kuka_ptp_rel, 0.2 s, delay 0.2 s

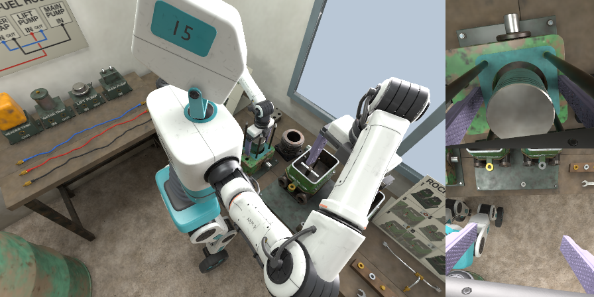R joints 18 129 24 103 -38 115 -152, 246 -365 536, 0 0 -100, 0 -100 0, 128. L joints 91 20 -107 110 -95 74 10, 368 44 112, 0 0 -100, 98 18 0, 115. Torso joints 373. Base. Camera -118 -462 1036, 29 51 -81, 87 -49 1

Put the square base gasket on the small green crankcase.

L: GRIP(128.0)
